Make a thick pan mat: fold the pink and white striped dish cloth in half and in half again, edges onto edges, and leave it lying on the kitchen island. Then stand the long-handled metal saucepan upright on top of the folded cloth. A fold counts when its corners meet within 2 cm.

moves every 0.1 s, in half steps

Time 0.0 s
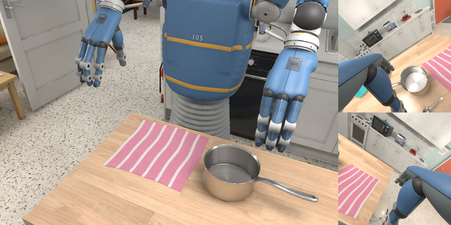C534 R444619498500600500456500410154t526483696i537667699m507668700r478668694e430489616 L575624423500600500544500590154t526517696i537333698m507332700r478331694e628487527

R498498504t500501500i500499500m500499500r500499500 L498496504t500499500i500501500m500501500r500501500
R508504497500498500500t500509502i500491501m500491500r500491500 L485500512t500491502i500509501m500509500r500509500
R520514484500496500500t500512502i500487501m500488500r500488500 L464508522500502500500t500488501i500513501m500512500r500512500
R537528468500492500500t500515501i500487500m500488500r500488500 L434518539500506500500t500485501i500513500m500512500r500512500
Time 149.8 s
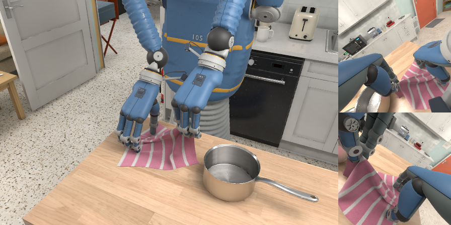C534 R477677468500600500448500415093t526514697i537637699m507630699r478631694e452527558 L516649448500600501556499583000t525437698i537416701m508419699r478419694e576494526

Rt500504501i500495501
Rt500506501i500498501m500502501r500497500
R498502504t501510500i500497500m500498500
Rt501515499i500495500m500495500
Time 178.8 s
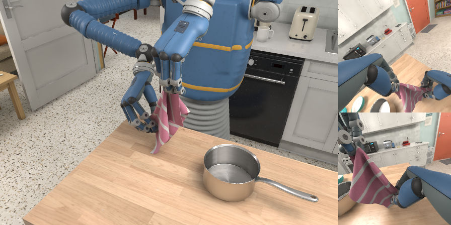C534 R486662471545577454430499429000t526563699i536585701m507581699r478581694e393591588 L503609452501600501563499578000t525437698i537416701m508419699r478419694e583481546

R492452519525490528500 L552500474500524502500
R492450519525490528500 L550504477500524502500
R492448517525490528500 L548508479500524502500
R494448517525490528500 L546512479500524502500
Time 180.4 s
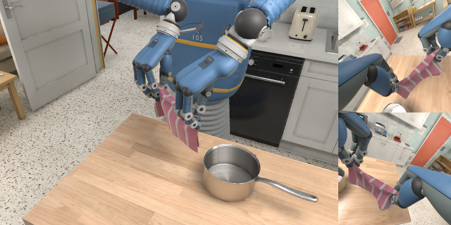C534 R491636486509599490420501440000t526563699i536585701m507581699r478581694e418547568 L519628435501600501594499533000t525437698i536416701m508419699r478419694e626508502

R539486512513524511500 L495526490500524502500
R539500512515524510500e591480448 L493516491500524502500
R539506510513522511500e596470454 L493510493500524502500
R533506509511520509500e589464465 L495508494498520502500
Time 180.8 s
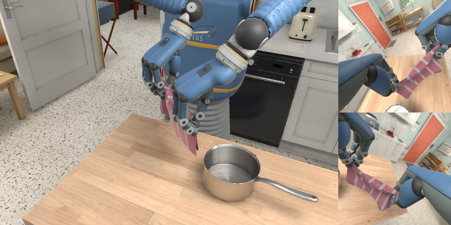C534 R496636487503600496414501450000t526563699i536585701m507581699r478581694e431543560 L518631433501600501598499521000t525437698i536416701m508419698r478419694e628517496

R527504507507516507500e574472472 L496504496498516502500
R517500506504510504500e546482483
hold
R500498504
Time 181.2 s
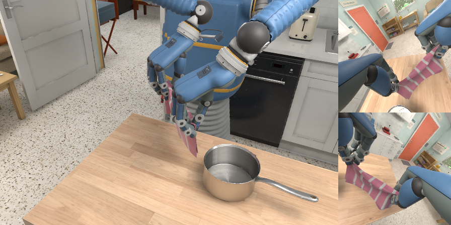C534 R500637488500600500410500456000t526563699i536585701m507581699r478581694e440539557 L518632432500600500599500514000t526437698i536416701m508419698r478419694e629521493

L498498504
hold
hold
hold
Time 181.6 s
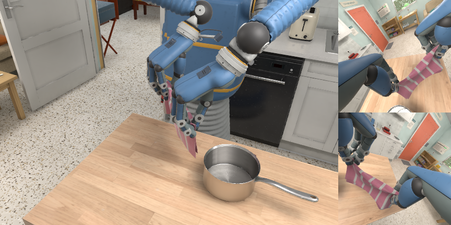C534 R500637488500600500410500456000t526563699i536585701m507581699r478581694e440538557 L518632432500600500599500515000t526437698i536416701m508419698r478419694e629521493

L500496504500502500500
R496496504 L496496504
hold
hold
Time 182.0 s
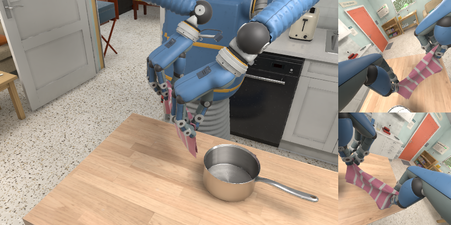C534 R500637488500600500410500456000t526563699i536585701m507581699r478581694e440538557 L518632433500600500599500514000t526437698i536416701m508419698r478419694e629521493

hold
L498496504
hold
hold
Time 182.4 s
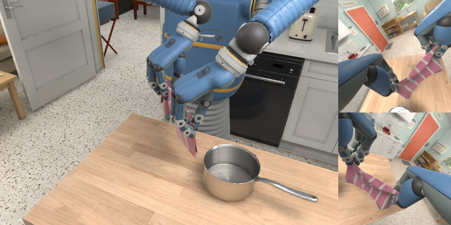C534 R499637488500600500410500456000t526563699i536585701m507581699r478581694e440538557 L517632433500600500599500514000t526437698i536416701m508419698r478419694e629521493

hold
hold
hold
hold
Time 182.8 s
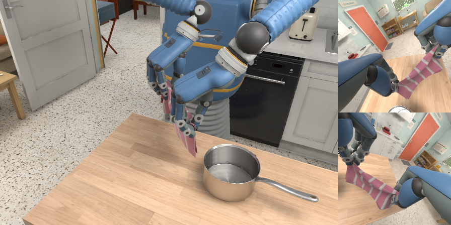C534 R499637488500600500410500456000t526563699i536585701m507581699r478581694e440538557 L517632433500600500599500514000t526437698i536416701m508419698r478419694e629521493

hold
hold
hold
hold
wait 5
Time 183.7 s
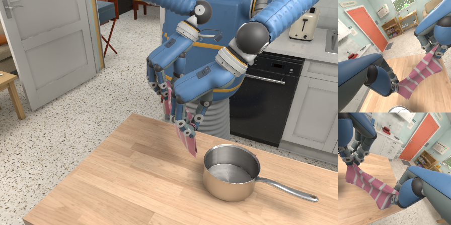C534 R499637488500600500410500456000t526563699i536585701m507581699r478581694e440538557 L517632433500600500599500514000t526437698i536416701m508419698r478419694e629521493

hold
hold
hold
hold
hold
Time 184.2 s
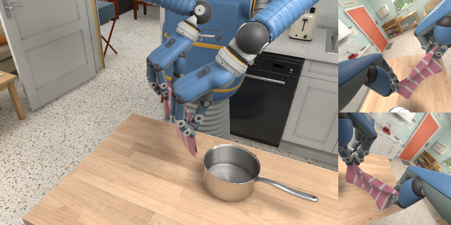C534 R499637488500600500410500456000t526563699i536585701m507581699r478581694e440538557 L517632433500600500599500514000t526437698i536416701m508419698r478419694e629521493

hold
hold
hold
hold
hold
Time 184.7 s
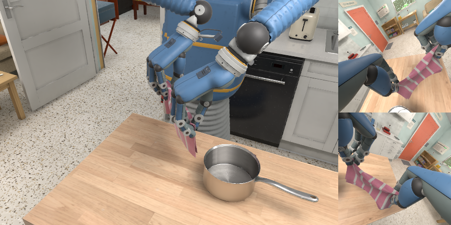C534 R499637488500600500410500456000t526563699i536585701m507581699r478581694e440538557 L517632433500600500599500514000t526437698i536416701m508419698r478419694e629521493

hold
hold
hold
hold
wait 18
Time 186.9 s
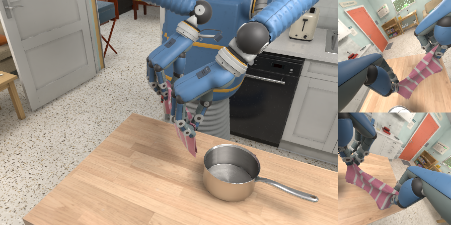C534 R499637488500600500410500456000t526563699i536585701m507581699r478581694e440538557 L517632433500600500599500514000t526437698i536416701m508419699r478419694e629521493

hold
hold
hold
hold
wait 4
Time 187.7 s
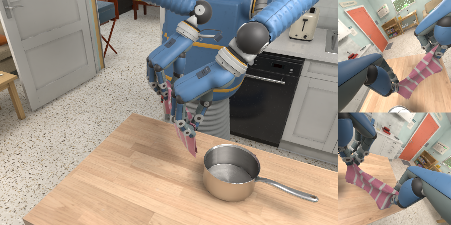C534 R499637488500600500410500456000t526563699i536585701m507581699r478581694e440538557 L517632433500600500599500514000t526437698i536416701m508419699r478419694e629521493

hold
hold
hold
hold
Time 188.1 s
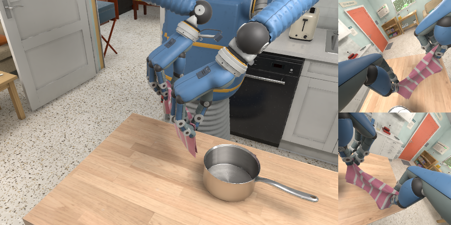C534 R499637488500600500410500456000t526563699i536585701m507581699r478581694e440538557 L517632433500600500599500514000t526437698i536416701m508419699r478419694e629521493

hold
hold
hold
hold
hold
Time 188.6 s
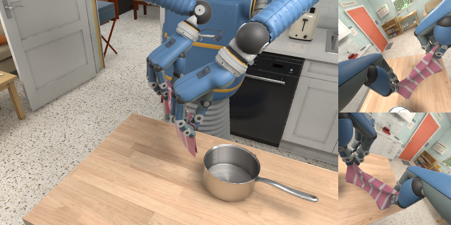C534 R499637488500600500410500456000t526563699i536585701m507581699r478581694e440538557 L517632433500600500599500514000t526437698i536416701m508419699r478419694e629521493

hold
hold
hold
hold
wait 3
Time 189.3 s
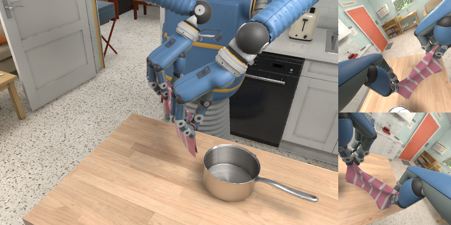C534 R499637488500600500410500456000t526563699i536585701m507581699r478581694e440538557 L517632433500600500599500514000t526437698i536416701m508419699r478419694e629521493

hold
hold
hold
hold
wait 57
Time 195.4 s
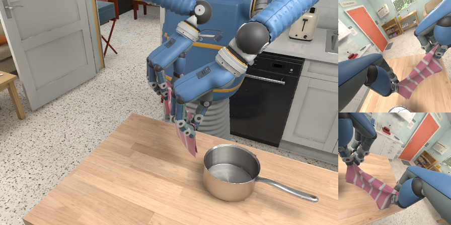C534 R499637488500600500410500456000t526564699i536585701m507581699r478581694e440538557 L517632433500600500599500514000t526437698i536416701m508419699r478419694e629521493

hold
hold
hold
hold
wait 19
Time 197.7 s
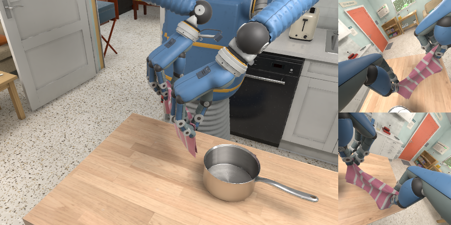C534 R499637488500600500410500456000t526564699i536585701m507581699r478581694e440538557 L517632433500600500599500514000t526437698i536416701m508419699r478419694e629521493

hold
hold
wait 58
R496504500502502502500e513504493 L494500503
R492512499506502503500e523498492 L490506501
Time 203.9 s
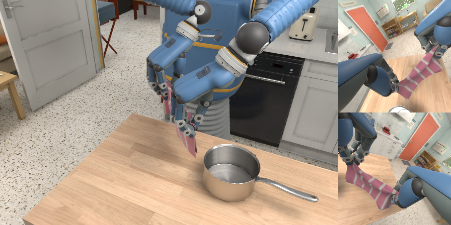C534 R499637488500600500410500456000t526564699i536585701m507581699r478581694e440538557 L517632433500600500599500514000t526437698i536416701m508419699r478419694e629521493

R489522495513502507500e539492488 L484514500
R485528493517502508500e542502482 L482520498
R483532492519504508500 L478524498
R483534492519504510500 L478524498
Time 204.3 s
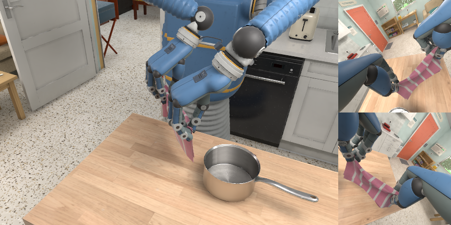C534 R497642487496600509410500457000t526564699i536585701m507581699r478581694e446537555 L515635432500600501599500514000t526437698i536416701m508419699r478419694e626524491

R481536492519504508500 L478524498
R483536494517502508500e543526473 L480526500
R485536495513502507500e544510481 L486528499498498500500
R488536497 L490530501
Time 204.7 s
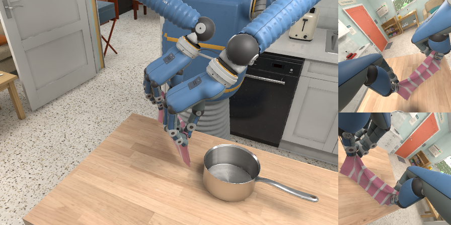C534 R494648486492598520409501459000t526564699i536585701m507581699r478581694e452540552 L511640431500600501599500514000t526437698i536416701m508419699r478419694e623526490

R488534497502500504500 L488528501
R484534498 L484528500
R477530496 L476522497
R471528495 L473520495
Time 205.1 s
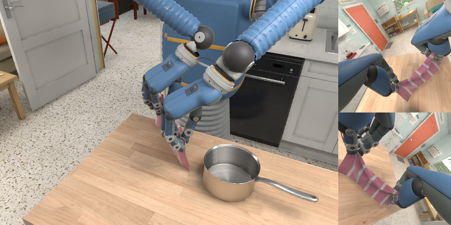C534 R492654485490597521409500459000t526564699i536585701m507581699r478581694e454541551 L509645430500600500599500514000t526437698i536416701m508419699r478419694e620529488

R473520495 L477516496
R478512498 L484510498
R488506501 L490502501
hold
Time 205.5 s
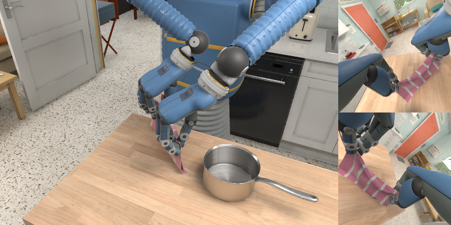C534 R488657484491597521409500459000t526564699i536585701m507581699r478581694e452542551 L506647429500600500599500514000t526437698i536416701m508419699r478419694e617531487

L498498504
hold
hold
hold
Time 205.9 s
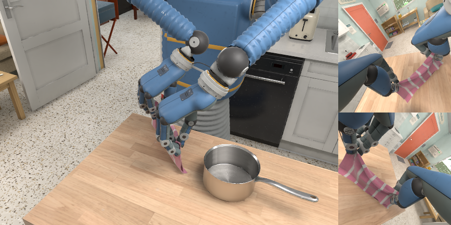C534 R488657484491597521409500459000t526564699i536585701m507581699r478581694e452542551 L506648429500600500599500514000t526437698i536416701m508419699r478419694e617531487

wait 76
R502498504 L509496507
R504500504 L519498510500502500500
R506500503 L528498513
R507500505498500498500 L530498513
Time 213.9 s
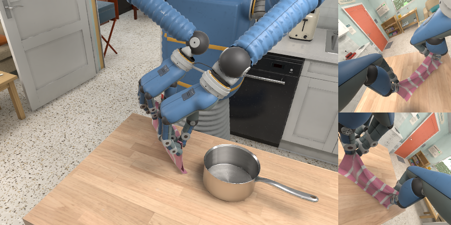C534 R489657484491597521409500459000t526564699i536585701m507581699r478581694e453543551 L508648430500600500599500514000t525437698i536416701m508419699r478419694e619531487

L521498510
hold
hold
L500496504
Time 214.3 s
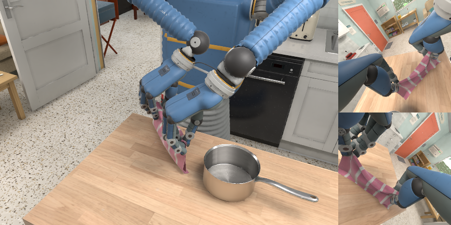C534 R490657484491598520409500459000t526564699i536585701m507581699r478581694e452542551 L511648431499600500599501514000t525437698i536416701m508419699r478419694e622530487

hold
hold
hold
hold
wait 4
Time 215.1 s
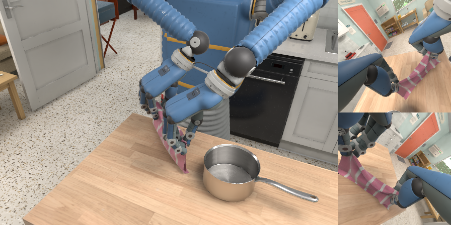C534 R490657484491598520409500459000t526564699i536585701m507581699r478581694e452542551 L511648431500600500599500514000t525437698i536416701m508419699r478419694e622530487

hold
hold
hold
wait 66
R502498504 L513498507
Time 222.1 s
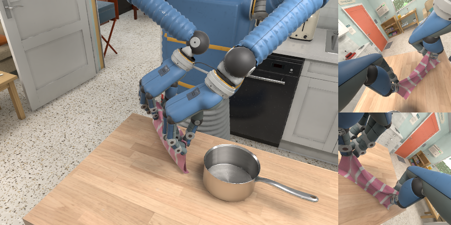C534 R490657484491598520409500459000t526564699i536585701m507581699r478581694e452542551 L511648431500600500599500514000t525437698i536416701m508419699r478419694e622530487

R505498506502500502500 L525498509500500498500
L527498511
R502500504 L519498508
R500508504e501522492 L505506506
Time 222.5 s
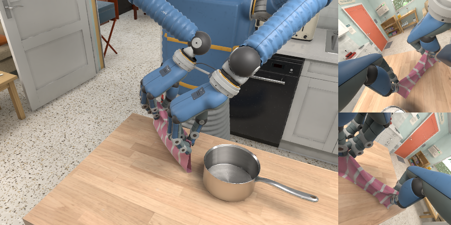C534 R490658484490597521409500459000t526564699i536585701m507581699r478581694e454543550 L515648432500600500599500514000t525437698i536416701m508419699r478419694e625529488

R494518503e499528490 L494516503
R488526501e495532490 L482526498
R484530498e495532490 L473530495
R486522497 L475522495
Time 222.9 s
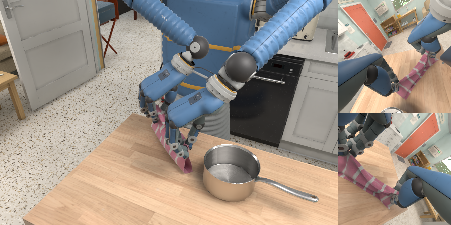C534 R489662484490597521409500459000t526564699i536585701m507581699r478581694e453546550 L512653431501600501599499513000t525437698i536416701m508419699r478419694e622532487

L484510500
hold
hold
hold
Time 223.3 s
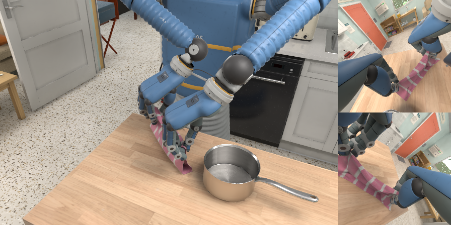C534 R488663484490597521409500459000t526564699i536585701m507581699r478581694e452547549 L511654431501600500599499514000t525437698i536416701m508419699r478419694e620533486

hold
hold
hold
R496498504 L496496502
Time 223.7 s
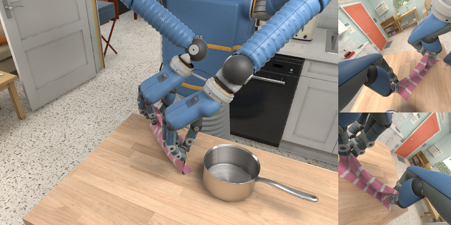C534 R488663484490597521409500459000t526564699i536585701m507581699r478581694e452547549 L511654431501600500599499514000t525437698i536416701m508419699r478419694e620533486

L496496502
hold
hold
hold
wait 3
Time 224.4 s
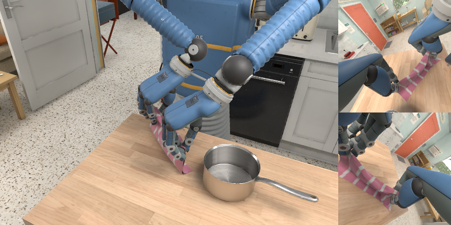C534 R488663484490597521409500459000t526564699i536585701m507581699r478581694e452547549 L511654431501600500599499514000t525438698i536416701m508419699r478419694e620533486

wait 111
R498482500506500501500 L498482504
R498470498513500505500 L496470504498498502500
R498456498 L494456503
R502456500 L496454502
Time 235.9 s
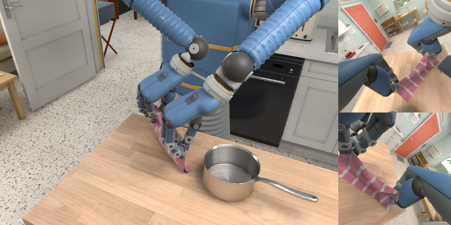C534 R488660483489596526409500459000t526564699i536585701m507581699r478581694e454546549 L510651431500600500599500514000t525438698i536416701m508419699r478419694e621531487

R513470507 L509470505
R528488513e521508492 L521486512
R542502518e531520485 L536502516
R550508519e533522485 L542508518
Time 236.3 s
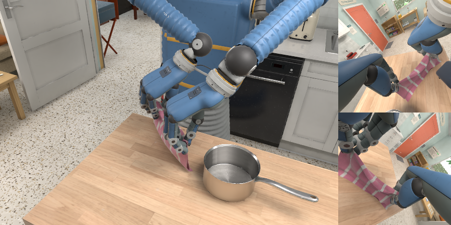C534 R490657484489596526409500459000t526564699i536585701m507581699r478581694e456544549 L512648431500600499599500515000t525438698i536416701m508419699r478419694e624529488

R538506514e525520487 L534504515
hold
hold
L498498504
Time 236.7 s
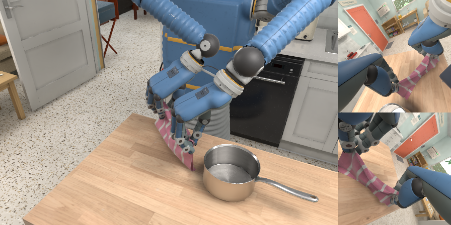C534 R496658486488596526409500459000t526564699i536585701m507581699r478581694e459545548 L517649433499600499599501515000t525438698i536416701m508419699r478419694e628529489

hold
R500496504
hold
hold
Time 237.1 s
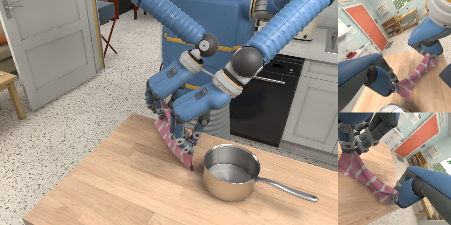C534 R495658486488596526409500459000t526564699i536585701m507581699r478581694e459545548 L517649433500600500599500514000t525438698i536416701m508419699r478419694e627529489

R503496506 L502494504
R503496506 L502494504
hold
L502496504
